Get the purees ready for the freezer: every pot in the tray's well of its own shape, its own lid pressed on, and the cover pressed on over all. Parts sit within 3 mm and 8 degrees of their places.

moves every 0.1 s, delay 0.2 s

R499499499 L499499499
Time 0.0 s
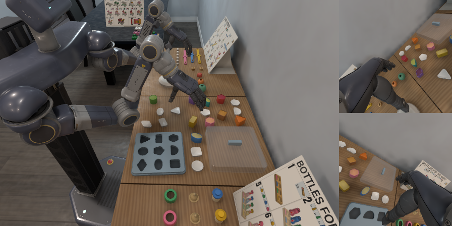C544 R513617390500600500598500480096t515488623i521606624m504606625r487607622l472604602e453634395 L509619493500600501402500521096t515512623i521394624m504394625r487393622l472396602e451634516

hold
Li501500500r500511501l500502501
Li502500500m501500500r500542494l502524507
Li502500500m502500500r502564467l506554496
Lr503551448l507561468
Lr502524456l504538454
Lr501504479l502512463
Ll500500483
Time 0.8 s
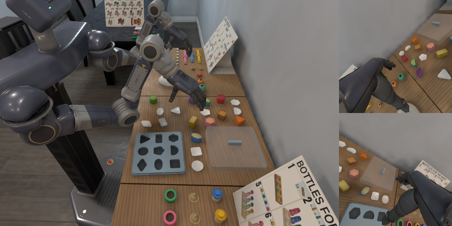C544 R513617390500600500598500480096t515488623i521606624m504606625r487607622l472604602e453634395 L509619493500600501402500521096t515512623i523394624m506394625r490460581l478458587e451634516

Lr500499495l501500494
hold
R500499498500499499500 Lr500500498
R502497496 Lr500500499
R504495493500498498500e507499492
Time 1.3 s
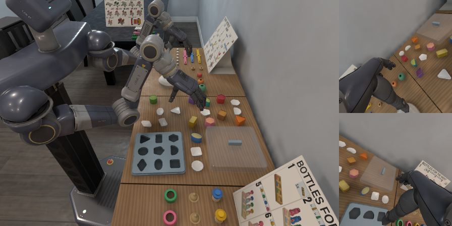C544 R514617390500600500598500480096t515488623i521606624m504606625r487607622l472604602e453634395 L509619493500600501402500521096t515512623i523394624m506394625r490460567l479461560e451634516

R506493490499497497500
R507491487499497496500e510499485
R509489485499496495500e513499480
R510489482498494495500e514499478
R510487480497494495500e514498475
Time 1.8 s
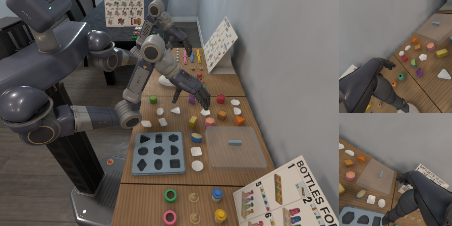C544 R517614386505600499599495484096t515488623i521606624m504606625r487607622l472604602e457633390 L510619493500600501402500521096t515512623i523394624m506394625r490460566l479461559e451634516

R511486478497493494500e514498471
R511486476496492493500e514498468
R510486473494492494500e513498465
R509486471494492494500e512497461
R507487470493491494500e510497457
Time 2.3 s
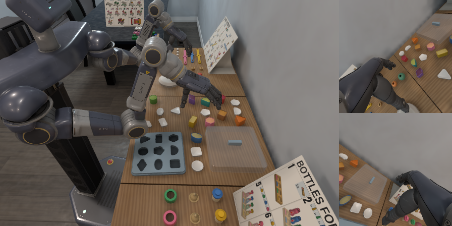C544 R524607375516599495599484497096t515488623i521606624m504606625r487607622l472604602e465632375 L509619493500600501402500521096t515512623i523394624m506394625r490460566l479461559e451634516

R505488468492490495500e507497454
R504490467491490496500e503496452
R502493466490490497500e500497450
R498497465489490498500e496497448
R496500464489489500500e491496447
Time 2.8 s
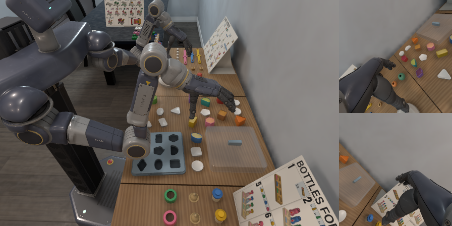C544 R530600358527595483595476518096t515488623i521606624m504606625r487607622l472604602e470630351 L509619493500600501402500521096t515512623i523394624m506394625r490460566l479461559e451634516

R493502464490489501500e486495447
R490506463491489503500e481496447
R487511463491489504500e477495448
R484514464492490506500e472495451
R481517465493490507500e468495454
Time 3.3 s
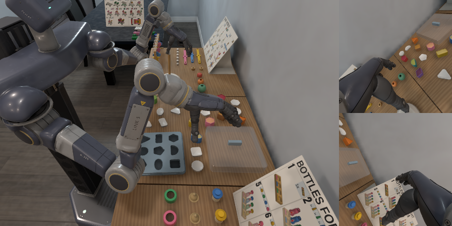C544 R528601336532590469588484544096t515488623i521606624m504606625r487607622l472604602e462628316 L509619493500600501402500521096t515512623i523394624m506394625r490460566l479461559e451634516

R477519465495490508500e464495457
R474521466497491509500e461495460
R471522468499492510500e459494464
R469523471500492510500e457495469
R467523473502493509500e456495473
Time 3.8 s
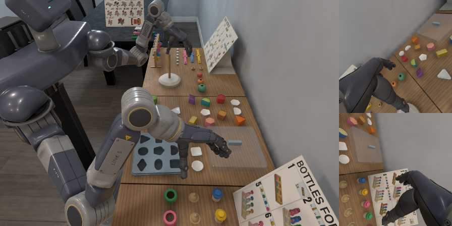C544 R518610319526590464581501559096t515488623i521606624m504606625r487607622l472604602e446625296 L509619493500600501402500521096t515512623i523394624m506394625r490460566l479461559e450634516

R465522476504494509500e455495478
R464520479506495509500e456494482
R464518482507495508500e457494486
R465518484508496507500e459495490
R467515487508498506500e462495493
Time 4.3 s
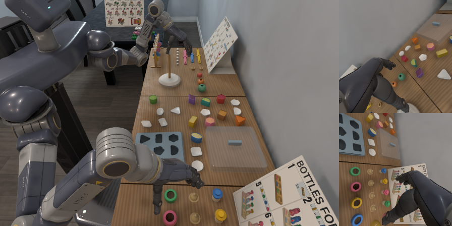C544 R498624303513595472571512570096t515488623i521606624m504606625r487607622l472604602e417622280 L509619493500600501402500521096t515512623i523394624m506394625r490460566l479461559e451634516

R469513490508498506500e465495495
R470511492509499505500e467495498
R473509494509500503500e470496500
R476507496508500502500e474497501
R479505497507500502500e478497501
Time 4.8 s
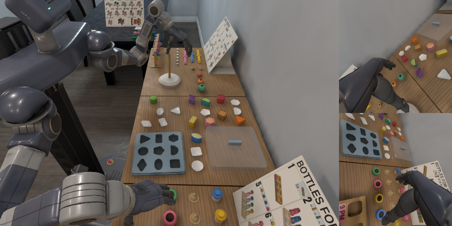C544 R481632297503599487567507574096t515488623i521606624m504606625r487607622l472604602e396620277 L509619492500600501402500521096t515512623i523394624m506394625r490460566l479461559e451634516

R482504497506500502500e482497502
R486503498505500501500e486498502
R489502499504500501500
R492501500e493498501
R496500500501501500500
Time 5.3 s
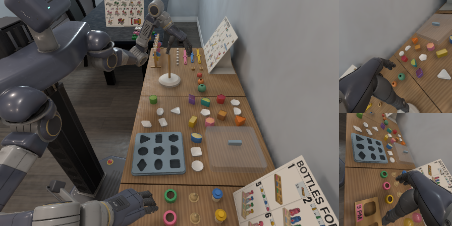C544 R471635296500600499566501575096t515488623i521606624m504606625r487607622l472604602e387619278 L509619492500600501402500521096t515512623i523394624m506394625r490460566l479461559e451634516

hold
hold
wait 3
R498499501
hold
hold
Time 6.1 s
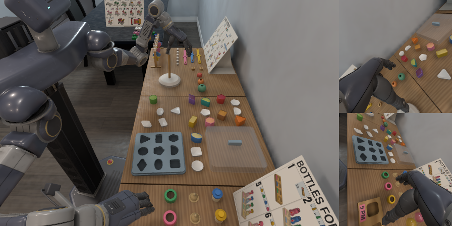C544 R470636296500600500567500574096t515488623i521606624m504606625r487607622l472604602e385619278 L509619492500600501402500521096t515512623i523394624m506394625r490460566l479461559e451634516

L500501497t500498501i501503501m500502500
L501504492500501500500t500490501i501513501m500510500e497500502
L503506486500502500500t500489501i500515501m500512500e494498504
L503508482500502500500t500487501i500512500m500512500e494497504
L504512476500502500500t500488500i500510500m500512500e494497504
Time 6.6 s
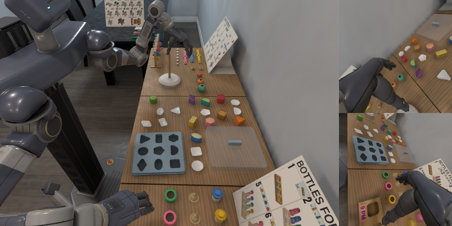C544 R469636296500600500567500574096t515488623i521606624m504606625r487607622l472604602e385619278 L510620491500600501402500522096t515509624i524399626m506397625r490460566l479461559e450634516

R499500500 L506516471500503499500t500488500i500511500m500512500e494496505
L506517469500504499500t500488500i500510500m500512500e494494505
L506518470500503500500t500495500i500501500m500502500e500497501
L507518469499503500500t501484498i499506499m500507498r500500497l500499498
L508518469499503500500t500501500i500501500m500501500r500500499l500499500
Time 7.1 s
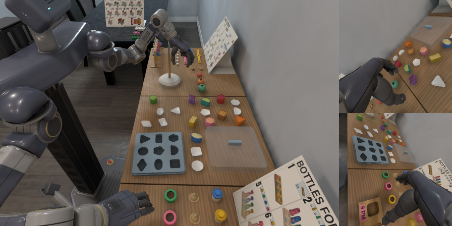C544 R470636296500600500567500574096t515488623i521606624m504606625r487607622l472604602e385619278 L513627477500600502404500527057t515490624i524419626m506417625r490460566l479461559e447632519

L507517469500503499500t500490499i500508499m500508499r500500499l500500499
L506516469500503499500t499504500i501499500m501500501r500500501l500500502e513506491
L506516468499504500500i500499500r500500501
L506516468500504500500m500498501l500500501
L507517468500503500500
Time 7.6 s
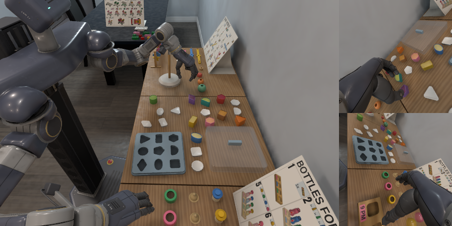C544 R470636296500600500567500574096t515488623i521606624m504606625r487607622l472604602e385619278 L518637460500600501405500533041t515480624i524425625m506424625r490460565l479461559e453635515

L508517469500503499500
L508517470500503499500t500501501
L507517470499503500500
L506519471499503500500
L505522473500503499500
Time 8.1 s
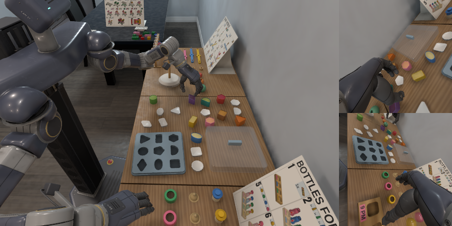C544 R470636296500600500567500574096t515488623i521606624m504606625r487607622l472604602e385619278 L523647442500600502408499539048t515485624i524422625m506422626r490460566l478461560e462638507

L504526479500503499500
L502529486500503500500
L500526493500503500500
L499521499
L499515501499501499500
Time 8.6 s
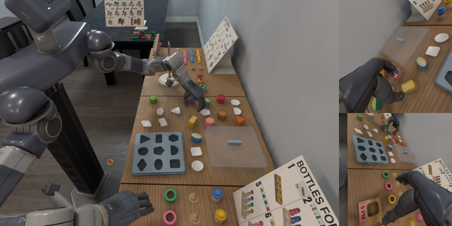C544 R469636296500600500567500574096t515488623i521606624m504606625r487607622l472604602e385619278 L526661429500600501410499544048t515485625i524422625m506422626r490460566l478461560e465645500

L500509501
L500503501
hold
hold
hold
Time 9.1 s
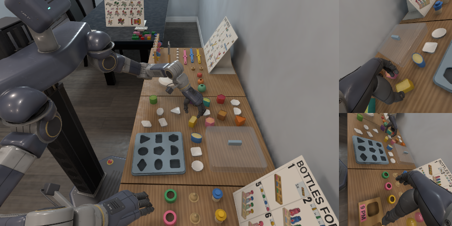C544 R469636296500600500567500574096t515488623i521606624m504606625r487607622l472604602e385619278 L526668428500600501411500546048t515485625i524422625m506422626r490460566l478461560e461649499

hold
L499499501
hold
hold
L499499501
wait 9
L499502501t500498500m500501500
L500504502t501493499i500503500m500503499r500500499l501500499
L501506502t500497500m500503500r500499500l501500500
L501509502t500494499i500503500m500503499r500500499
L501513503t500501500i500501500m500501500r500500501
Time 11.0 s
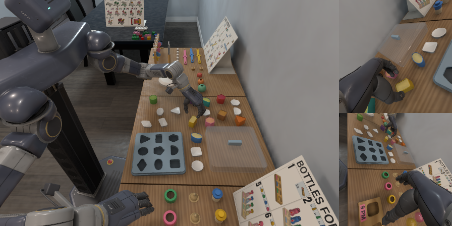C544 R469636296500600500567500574096t515488623i521606624m504606625r487607622l472604602e385619278 L526669428501600501411500546046t515483625i524423625m506423625r490460566l479461559e461650499

L501515504
L501516503
L500515501
L500513501
L499510501
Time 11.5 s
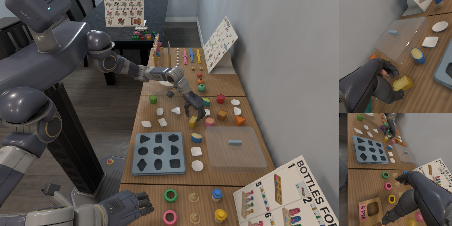C544 R469636296500600500567500574096t515488623i521606624m504606625r487607622l472604602e385619278 L527676430500600501411500546041t515481624i523425625m506425625r490460566l479461560e457654498

L499507501
hold
L500501501
hold
hold
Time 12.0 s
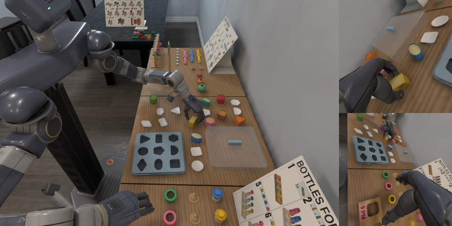C544 R469636296500600500567500574096t515488623i521606624m504606625r487607622l472604602e385619278 L527681430500600501411500546041t515481624i523425625m506425625r490460566l479461560e455656498

hold
Lt500495500i500505500m500504500
hold
Lm500504500
Lt500496500i500505500m500504500
Lt500496500m500504500
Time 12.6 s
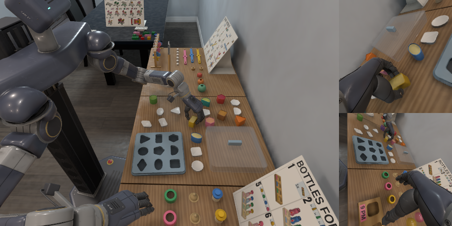C544 R469636296500600500567500574096t515488623i521606624m504606625r487607622l472604602e385619278 L528681430500600501411500546034t515477624i523430625m506428625r490460566l479461560e455656498

Li500505500m500504500
Lt500501500i501500500m500504500
Lt500496499i500502499m500501499r500500499
Lt501488497i499504498m500503498r500500497l500500498
Lt501482495i499508498m500505498
Lm500507498r500500497l501500497
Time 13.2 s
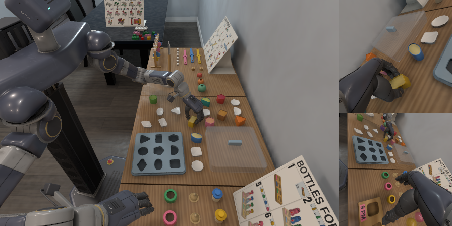C544 R469636296500600500567500574096t515488623i521606624m504606625r487607622l472604602e385619278 L528681430500600501411500546028t515476625i524433625m506433625r490460566l479461560e455656498

Li499509498r500500497
Lr500500497l501500497
Lr500500497
Lr500500497l500500498
L499497501r500500497l500500498e503496503
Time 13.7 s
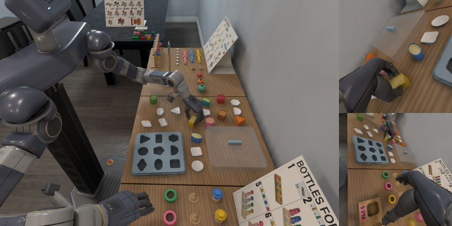C544 R469636296500600500567500574096t515488623i521606624m504606625r487607622l472604602e385619278 L528681430500600501411500546025t515473624i524433625m506432625r490460562l480461556e455656498

L498493501
L498488501r500499498l500499498
L499483501
L497477499500498500500
L492473496500495500500r499499499l500499499
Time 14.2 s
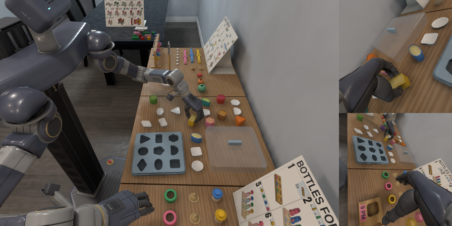C544 R469636296500600500567500574096t515488623i521606624m504606625r487607622l472604602e385619278 L527678430500600501411500546025t515473624i524433625m506432625r491460558l479460552e457654499

L486476492500493500500
L479485487500491500500
L474494484500491500500r500498499l500499499e508500492
L472498484500491501500
L472499485500490500500
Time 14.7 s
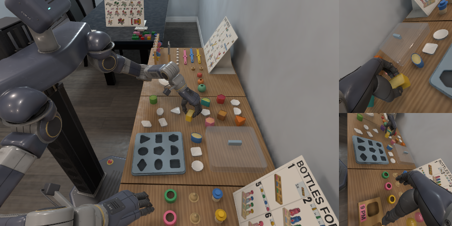C544 R469636296500600500567500574096t515488623i521606624m504606625r487607622l472604602e385619278 L522667426501600501407500537025t515473624i524433625m506432625r490459557l478459551e461651497

L472499485500490500500
L473499485500491500500
L473499484501491501500
L472499484501491501500
L472499484500491500500
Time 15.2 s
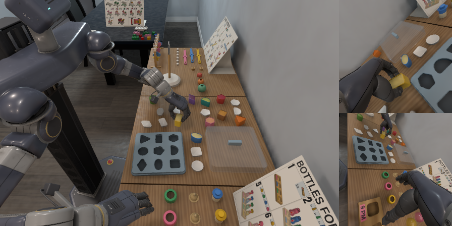C544 R469636296500600500567500574096t515488623i521606624m504606625r487607622l472604602e385619278 L507666417501600500402501519025t515473624i524433625m506432625r490457556l478458550e466654490

L473499485500491500500e514500473
L474500485500492501500e530475482
L476502486500493500500e544450489
L477507488500494500500e539451485
L479511489500496501500e525465482
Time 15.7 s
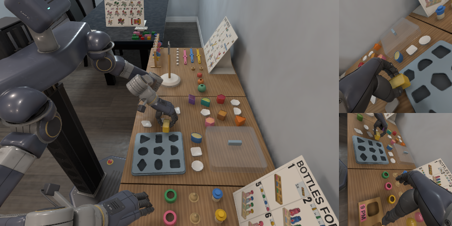C544 R469636296500600500567500574096t515488623i521606624m504606625r487607622l472604602e385619278 L492666407500600501400500502025t515473624i524433625m506432625r490457556l478458550e476651477

L486514493e513478488
L493514497e507486496
L497510500e504491500
L499506501
Le501496502
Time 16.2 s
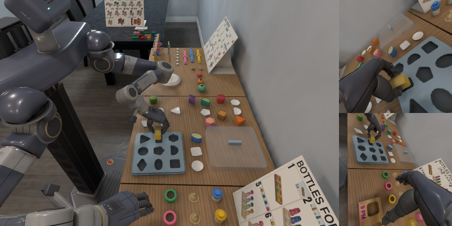C544 R469636296500600501567500574096t515488623i521606624m504606625r487607622l472604602e385619278 L484673402500600501400500496025t515473624i524433625m506432625r490457556l478458550e490633471

hold
hold
hold
L500500501500499499500
L500502501500498499500e503494498
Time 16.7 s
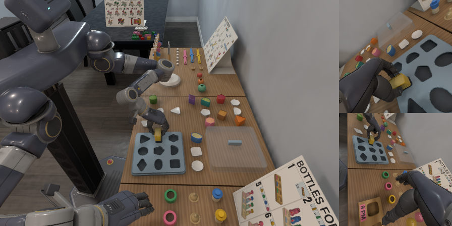C544 R469636296500600501567500574096t515488623i521606624m504606625r487607622l472604602e385619278 L484674402500600501400500496025t515473624i524433625m506432625r490457556l478458550e490632471

L500503501500498499500
L500502502500498498500e504492497
L499502502t502485496m499508497e504490497
L499503501e504490498
L500503500e503492498
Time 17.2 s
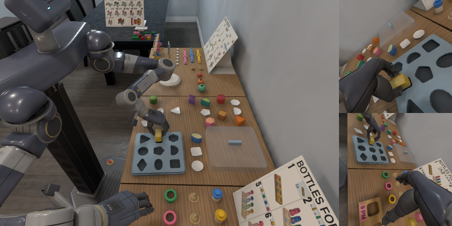C544 R469636296500600501567500574096t515488623i521606624m504606625r487607622l472604602e385619278 L484676402502600501400502493025t515473624i524433625m506432625r490457556l478458550e491629470

L500502501e503492498
L499502501e503491498
L499503501e502491498
L499503501e502492499
L500503501e502492499
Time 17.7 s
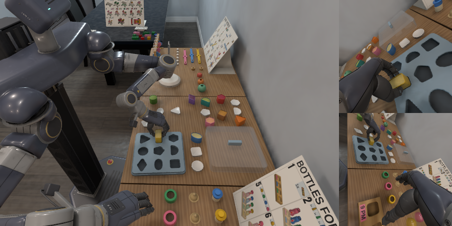C544 R469636296500600501567500574096t515488623i521606624m504606625r487607622l472604602e385619278 L484677402502600501400502493025t516473624i524433625m505433625r490457556l478458550e493624469

L500503501
L500502501
L499502501
hold
L499501501
